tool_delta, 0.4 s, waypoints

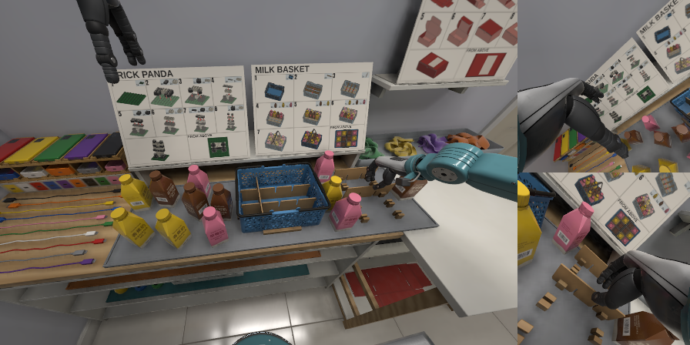R 387 428 397, -1 100 8, -12 -8 99, 18, tips 15 30 124, 21 63 126, 4 64 126. L -225 71 338, 0 100 0, 18 0 -98, 96, tips 15 12 123, 21 -106 124, 4 -106 125. Camera 513, 0 69 72, 100 0 0

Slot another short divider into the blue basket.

R501497529500500500501t500499501i500500500m500499500 L500500500
